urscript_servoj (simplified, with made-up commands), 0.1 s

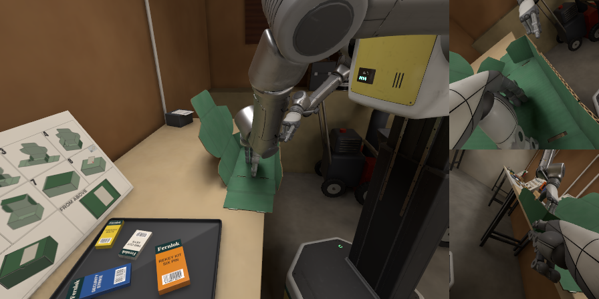R joints -59 54 -1 120 -57 28 76, 191 -348 840, 20 20 -96, 68 68 28, 0, tips 31 105 101, 28 150 110, 6 37 82, -11 34 77. L joints 94 21 -126 104 16 1 61, 431 -122 869, 1 -1 -100, 28 96 -1, 68, tips 12 -9 134, 25 -92 136, 7 -93 136, -11 -93 132. Torso joints 786. Camera 636 527 1263, -14 -89 -43, -98 17 -4
right: servoj([-1.0332, 0.9487, -0.0188, 2.0911, -0.9988, 0.4819, 1.3317])
right: rq_move(255)
right: set_thumb([0.031, 0.105, 0.101])
right: set_index([0.028, 0.150, 0.110])
right: set_middle([0.006, 0.037, 0.082])
right: set_ring([-0.011, 0.034, 0.077])
left: servoj([1.6382, 0.3662, -2.2064, 1.8100, 0.2847, 0.0225, 1.0643])
left: rq_move(89)
left: set_thumb([0.012, -0.009, 0.134])
left: set_index([0.025, -0.092, 0.136])
left: set_middle([0.007, -0.093, 0.136])
left: set_ring([-0.011, -0.093, 0.132])
set_torso([0.786])

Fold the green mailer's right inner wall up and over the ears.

right: servoj([-1.0532, 0.7523, 0.0419, 1.9660, -0.8893, 0.6195, 1.1486])
left: servoj([1.6352, 0.3486, -2.2213, 1.7911, 0.2924, 0.0275, 1.0662])
left: rq_move(83)
left: set_index([0.025, -0.093, 0.135])
left: set_middle([0.007, -0.099, 0.137])
left: set_ring([-0.011, -0.094, 0.132])
